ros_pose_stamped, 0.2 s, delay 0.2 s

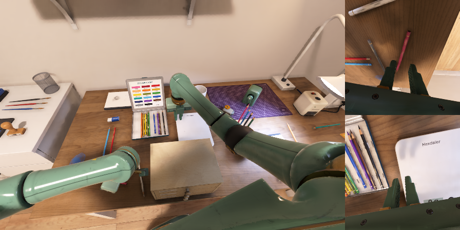R 531 -221 82, 0 0 -100, -24 -97 0, 12. L 367 122 70, 25 39 -89, -84 55 0, 26. Base. Head -22 50. Camera 135 -29 625, 59 -24 -77, -38 -93 0
right_pose: {position: {x: 0.5314, y: -0.2215, z: 0.0820}, orientation: {x: 0.992, y: -0.123, z: 0.001, w: 0.001}}
right_gripper: {position: 0.0124}
left_pose: {position: {x: 0.3673, y: 0.1220, z: 0.0700}, orientation: {x: -0.463, y: 0.855, z: 0.114, w: 0.207}}
left_gripper: {position: 0.0264}
base: {forward: 0.0000, left: 0.0000, turn_left: 0.000}
head: {pan: -0.387, tilt: 0.873}

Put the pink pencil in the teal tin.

right_pose: {position: {x: 0.5313, y: -0.2210, z: 0.0817}, orientation: {x: 0.992, y: -0.123, z: 0.001, w: 0.001}}
left_pose: {position: {x: 0.3656, y: 0.1170, z: 0.0606}, orientation: {x: -0.459, y: 0.857, z: 0.110, w: 0.207}}
base: {forward: 0.0001, left: 0.0001, turn_left: 0.000}
